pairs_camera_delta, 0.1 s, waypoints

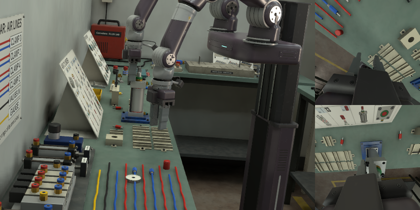R -106 -112 2046, -9 97 22, -17 -24 96, 12. L 2 63 1652, -9 97 23, -57 -24 78, 39. Base. Camera 543, 9 -97 -22

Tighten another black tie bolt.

R: position x=-1 y=+0 z=+0 rotation rx=+0.1 ry=-0.1 rz=+0.0 grip=+2 | L: position x=+0 y=+0 z=+0 | base forward=+0 left=-1 turn_left=+0.0
